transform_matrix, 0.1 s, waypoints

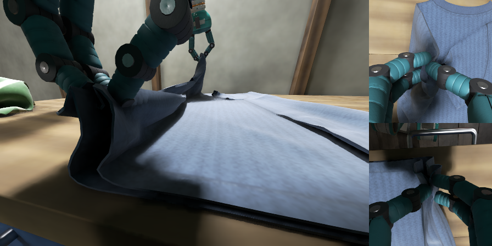R 232 123 876, -12 1 -99, -21 98 4, 1, tips 0 -7 142, 12 10 145, -12 11 145. L 720 211 978, 39 -6 -92, 19 -97 15, 0, tips 0 3 140, 12 -7 144, -12 -10 145. Base. Head 25 18. Camera 172 39 879, 86 40 -31, 42 -91 0
right matrix: -0.970 -0.212 -0.116 0.232 -0.214 0.977 0.011 0.123 0.111 0.036 -0.993 0.876; gripper: 0.001; thumb: 0.000 -0.007 0.142; index: 0.012 0.010 0.145; middle: -0.012 0.011 0.145
left matrix: 0.903 0.190 0.386 0.720 0.231 -0.971 -0.063 0.211 0.363 0.146 -0.920 0.978; gripper: 0.000; thumb: 0.000 0.003 0.140; index: 0.012 -0.007 0.144; middle: -0.012 -0.010 0.145
base: 0.000 0.000 0.000
head: 0.436 0.313

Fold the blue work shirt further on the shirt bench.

right matrix: -0.968 -0.220 -0.122 0.234 -0.221 0.975 -0.006 0.116 0.120 0.021 -0.993 0.874; gripper: 0.000; thumb: 0.000 0.015 0.129; index: 0.012 -0.009 0.135; middle: -0.012 -0.009 0.135
left matrix: 0.898 0.183 0.400 0.728 0.232 -0.969 -0.079 0.168 0.373 0.164 -0.913 0.970; thumb: 0.000 -0.016 0.129; index: 0.012 0.010 0.135; middle: -0.012 0.010 0.135
head: 0.420 0.317
